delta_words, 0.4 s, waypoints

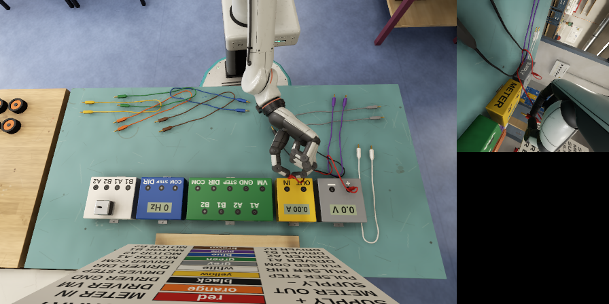R 145 656 138, -18 29 -94, 98 1 -19, 0, tips 25 53 154, 28 77 157, 9 64 89, -14 61 80, -31 59 73. Base. Camera 774, -4 95 32, 100 5 0

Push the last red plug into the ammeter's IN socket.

R right 2 down 9 near 20 tipnear 1 open 1t502511494i501489494m500500500r500500500l501499500
